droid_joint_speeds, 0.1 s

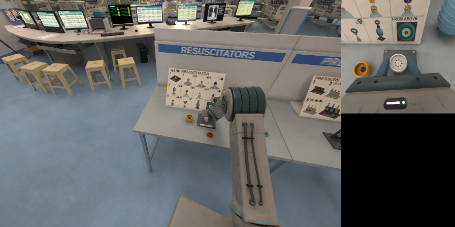R joints -24 49 -8 95 -33 -8 38, 725 226 69, 64 23 -73, 32 -95 -1, 49. Torso joints 479. Base. Camera -2 184 734, 65 30 -69, 42 -91 0

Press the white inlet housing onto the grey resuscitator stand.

[-0.06, 0.13, -0.08, -0.03, 0.07, -0.10, -0.01, 0.67, 0.000, 0.000, 0.000, 0.00]
